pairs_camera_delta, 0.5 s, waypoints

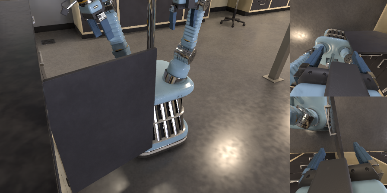R -161 -240 813, 33 74 58, 60 31 -74, 94. L 163 -314 920, -1 81 58, -90 24 -36, 94. Camera 1203, 1 -82 -58

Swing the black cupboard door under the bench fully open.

R: position x=-25 y=-27 z=+6 rotation rx=-5.7 ry=-0.8 rz=+1.6 grip=+1 | L: position x=+0 y=+1 z=+0
